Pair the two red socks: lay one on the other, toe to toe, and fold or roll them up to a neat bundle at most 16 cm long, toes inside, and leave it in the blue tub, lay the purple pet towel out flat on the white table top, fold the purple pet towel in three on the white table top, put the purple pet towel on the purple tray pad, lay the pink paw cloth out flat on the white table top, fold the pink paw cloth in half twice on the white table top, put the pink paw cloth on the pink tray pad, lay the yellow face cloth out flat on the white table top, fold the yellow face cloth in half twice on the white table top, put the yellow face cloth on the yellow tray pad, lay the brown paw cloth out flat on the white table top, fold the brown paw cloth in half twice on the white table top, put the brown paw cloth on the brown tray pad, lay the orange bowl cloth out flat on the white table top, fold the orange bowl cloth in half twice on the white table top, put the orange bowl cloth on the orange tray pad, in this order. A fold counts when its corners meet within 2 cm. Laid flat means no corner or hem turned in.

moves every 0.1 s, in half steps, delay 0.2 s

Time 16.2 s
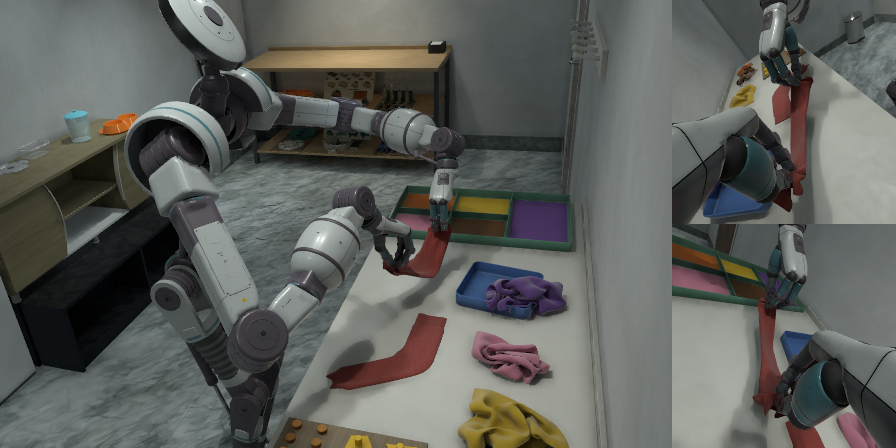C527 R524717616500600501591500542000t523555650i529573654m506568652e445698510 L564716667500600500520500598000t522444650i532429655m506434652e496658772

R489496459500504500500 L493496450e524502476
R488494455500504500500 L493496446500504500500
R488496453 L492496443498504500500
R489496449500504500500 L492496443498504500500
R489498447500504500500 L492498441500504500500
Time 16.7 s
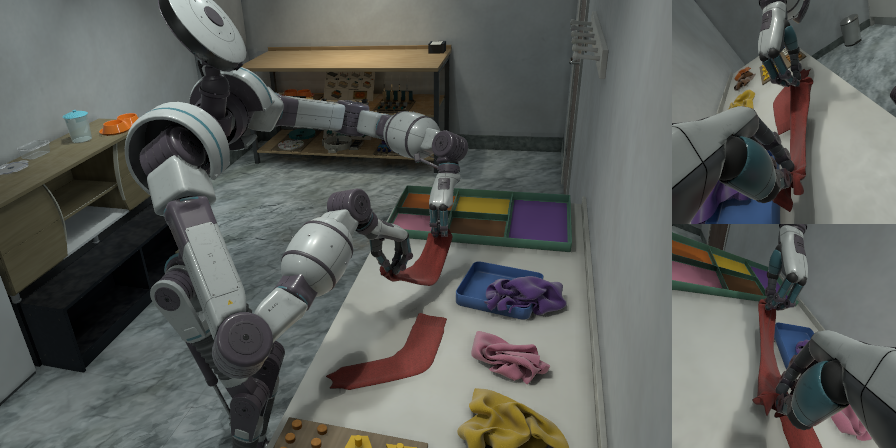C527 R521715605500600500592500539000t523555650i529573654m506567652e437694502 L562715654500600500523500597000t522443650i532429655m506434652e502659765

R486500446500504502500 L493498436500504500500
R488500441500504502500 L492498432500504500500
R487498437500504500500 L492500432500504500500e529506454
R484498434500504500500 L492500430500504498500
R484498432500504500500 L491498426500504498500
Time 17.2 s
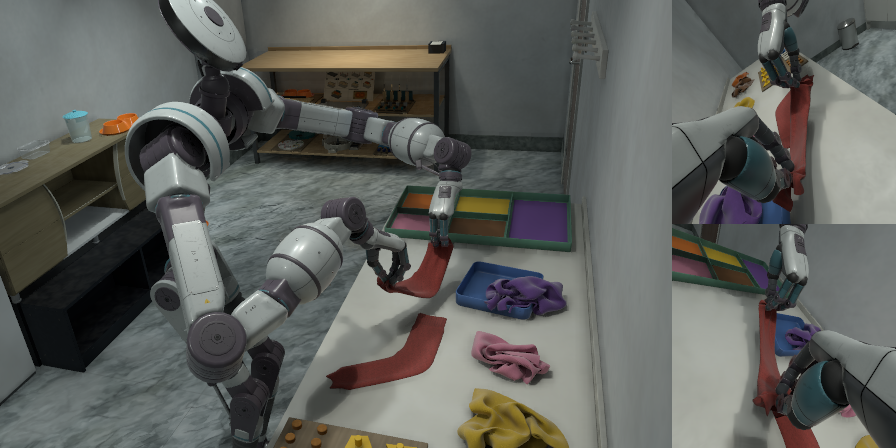C527 R518715590500600500594500535000t523555650i529573654m506567652e425685491 L560715637500600500527500596000t522443650i532429655m506434652e509662754

R484500430500504500500 L491498422500504500500
R483498428500504500500e439450462 L493498422500504500500
R483498424500504500500 L492498418500504500500
R482498422500504500500 L492500416500504500500i497521491e529504434
R482500418500506500500 L489500413498504500500
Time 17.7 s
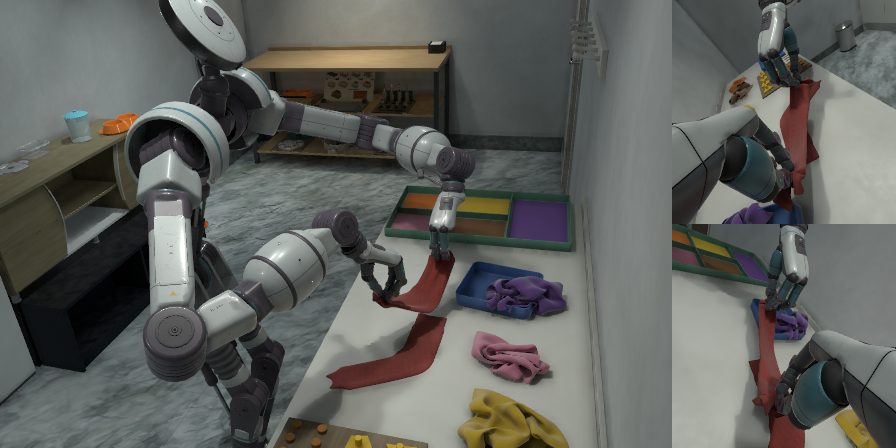C527 R514714571500600500595500532000t523555650i529573654m506567652e409672480 L558714617500600500530500595000t522443650i532429655m506434652e517665738

R481500416 L491498410498504498500
R483500414502504500500 L490500408500504498500i499522491m501506497
R482500410502504500500 L490500406500504498500e524500417
R482502410500504502500 L490502406500504500500t505478490
R481500414500504500500 L492498410
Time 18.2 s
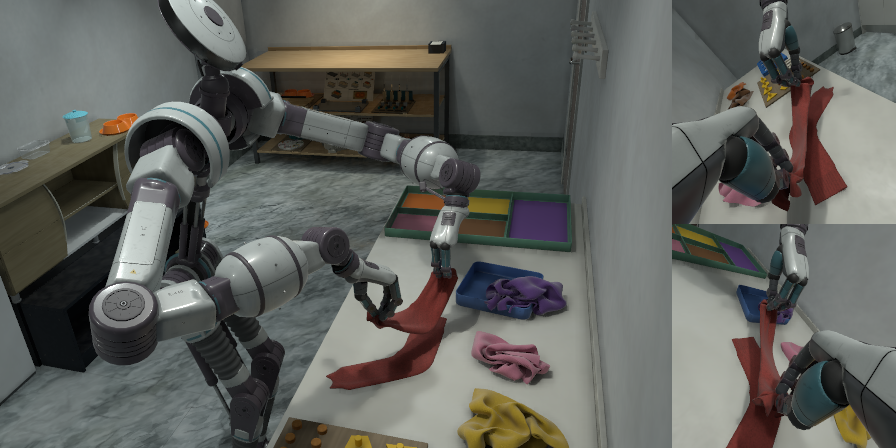C527 R509714549500600500596500528000t523555650i529573654m506567652e393650471 L556714593500600500534500594000t520443650i529430655m506434653e524666718

R485500425500504500500 L491500422500502498500
R488500441 L494500440498502498500
R494500465 L495500462
R498500486
R500500498
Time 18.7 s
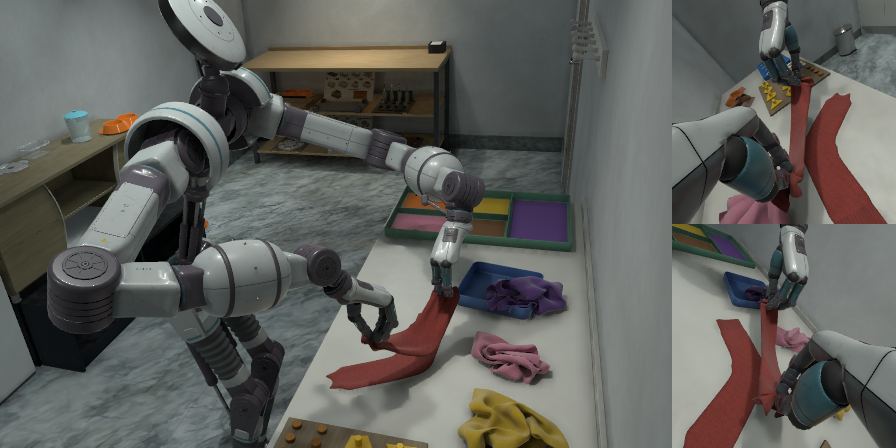C527 R506714531500600500597500526000t523555650i529573654m506567652e384632468 L554714574500600500536500593000t520443650i529430655m506434653e526667702

hold
hold
hold
R498510500 L498510500e502496500
R498522502 L498520500
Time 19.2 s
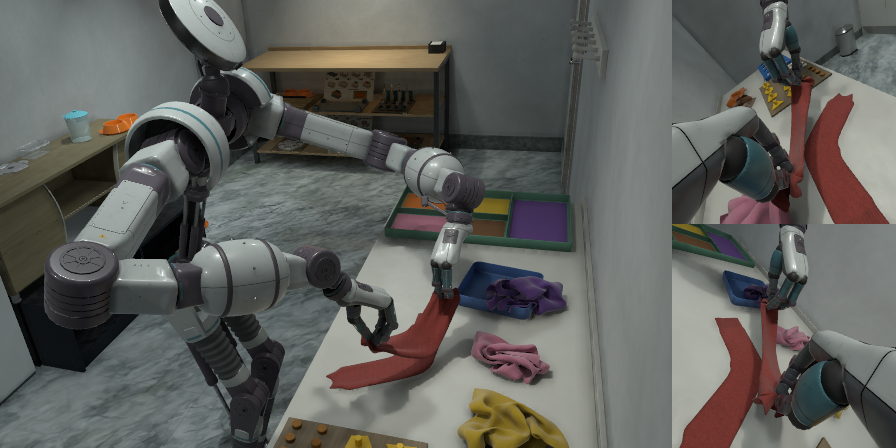C527 R506714531500600500597500526000t523555650i529573654m506567652e384631468 L554714574500600499536500593000t520443650i529430655m506434653e526667702

R498534502 L498532502
R496540503 L497540505
R495544505 L495546507
R493548509 L495546507
R492548512 L493548507
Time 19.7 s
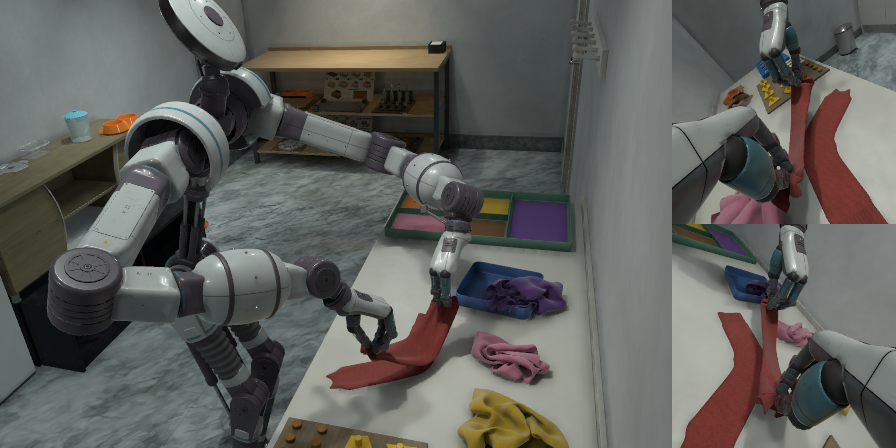C527 R505723532500600500597500526000t523555650i529573654m506567652e385636469 L553723575500600499536500593000t520443650i529430655m506434653e525670702

R492548512 L491548508
R490546512 L490544510
R490540512 L488542512
R490532510 L490532512
R491524508 L493522509e497504507
